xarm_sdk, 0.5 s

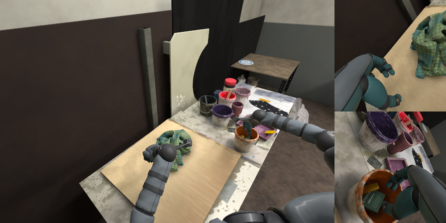R 647 -144 130, -3 -17 -99, 98 -19 0, 32, tips 15 25 124, 23 72 125, 6 72 125, -10 41 58, -22 40 53. L 416 387 196, 5 5 -100, -88 -47 -7, 46, tips 15 -15 125, 24 -74 126, 6 -78 125, -10 -40 66, -21 -39 60. Camera -48 347 803, 81 -2 -58, -5 -100 -3
right.set_servo_cartesian([646.8, -143.8, 130.0, -180.0, 9.8, 78.8])
right.set_gripper_position(284)
right.move_thumb(15.2, 24.7, 123.7)
right.move_index(23.4, 71.6, 125.5)
right.move_middle(6.5, 72.1, 125.1)
right.move_ring(-10.0, 40.7, 58.1)
right.move_little(-22.1, 40.5, 53.5)
left.set_servo_cartesian([415.7, 386.8, 196.1, -176.2, 1.1, -62.0])
left.set_gripper_position(404)
left.move_thumb(15.2, -15.1, 124.5)
left.move_index(23.8, -74.1, 125.6)
left.move_middle(6.0, -77.5, 125.4)
left.move_ring(-9.7, -39.9, 66.3)
left.move_little(-21.3, -38.8, 59.7)

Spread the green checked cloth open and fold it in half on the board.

right.set_servo_cartesian([605.2, -132.2, 201.1, -180.9, -4.0, 80.1])
right.set_gripper_position(314)
right.move_thumb(15.2, 21.9, 124.5)
right.move_index(23.4, 72.0, 125.4)
right.move_middle(6.5, 72.5, 125.1)
right.move_ring(-10.0, 40.2, 64.0)
right.move_little(-20.9, 39.0, 59.2)
left.set_servo_cartesian([467.6, 375.1, 154.9, -173.1, 0.4, -38.3])
left.set_gripper_position(208)
left.move_thumb(15.2, -26.4, 124.6)
left.move_index(23.8, -65.4, 125.7)
left.move_middle(6.0, -66.0, 125.4)
left.move_ring(-9.8, -40.0, 66.6)
left.move_little(-21.1, -39.1, 59.4)
